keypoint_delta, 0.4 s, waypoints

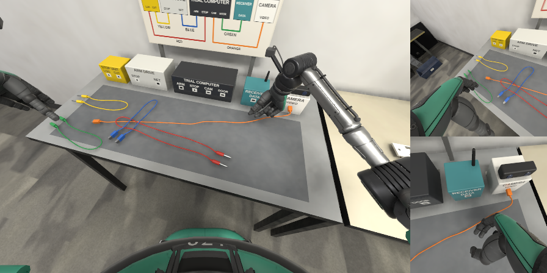R 187 430 431, -61 78 -13, 65 59 48, 27, tips 15 26 124, 24 68 126, 6 68 125, -10 40 66, -21 39 60. L -404 286 301, 32 95 3, 70 -21 -68, 96, tips 15 12 123, 21 -106 124, 4 -106 125, -13 -107 122, -28 -104 102. Base. Head 0 49. Camera 526, 0 81 59, 100 0 0

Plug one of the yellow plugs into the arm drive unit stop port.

R352483499576547472557521494t500500500i500500500m500499500r500500500l500500500 L500500500499500500500500500t500500500 B500500500 E500500
